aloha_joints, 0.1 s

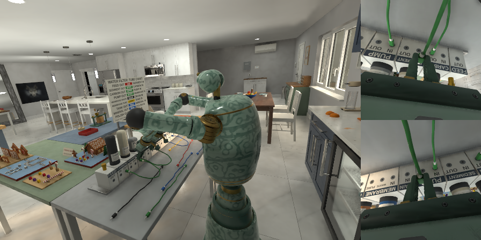R joints 113 0 -119 90 -128 74 -102, 545 38 150, 50 0 -86, 1 100 0, 13. L joints 121 34 -131 113 -134 61 -106, 547 180 150, 50 0 -86, 0 100 0, 13. Torso joints 311. Base. Camera -145 947 654, 42 -86 -27, -91 -42 -8
[2.118, 0.599, -2.290, 1.971, -2.343, 1.071, -1.855, 0.12, 1.971, -0.005, -2.072, 1.564, -2.229, 1.283, -1.778, 0.12, 0.311, 0.000, 0.000, 0.000]

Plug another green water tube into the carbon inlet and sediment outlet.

[2.118, 0.595, -2.289, 1.970, -2.342, 1.073, -1.854, 0.00, 1.971, -0.002, -2.072, 1.568, -2.230, 1.282, -1.777, 0.00, 0.311, 0.000, 0.042, 0.000]
